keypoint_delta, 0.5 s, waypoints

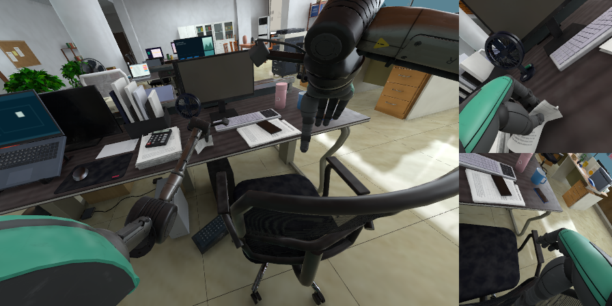R 158 197 312, 0 100 0, 51 0 86, 96, tips 15 -12 123, 21 106 124, 4 106 125, -13 107 122, -28 104 102. L -165 405 675, -8 95 30, 24 31 -92, 0, tips 15 -40 124, 21 -54 126, 4 -54 125, -12 -49 122, -28 -51 109. Camera 1221, -7 60 80, 99 12 0

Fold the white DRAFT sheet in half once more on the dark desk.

R500500500 L499506534522506436522517438t500499501i500501500m500499499r500500500l500500500
